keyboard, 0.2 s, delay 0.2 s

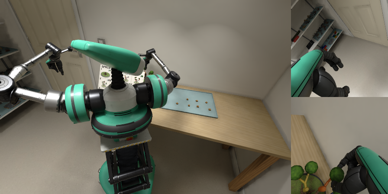R 13 644 1254, 0 100 -1, -31 1 95, 19, tips 14 23 124, 15 67 125, 6 45 63, -10 43 57, -22 42 51. L -600 504 878, 0 100 0, 75 0 -66, 45, tips 15 -16 124, 24 -76 125, 6 -77 125, -10 -40 66, -21 -39 59. Base. Camera 835, 2 63 77, 100 -3 0

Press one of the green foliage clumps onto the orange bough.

R> r2 x15 thumb 1 1 0 ring 0 1 -1
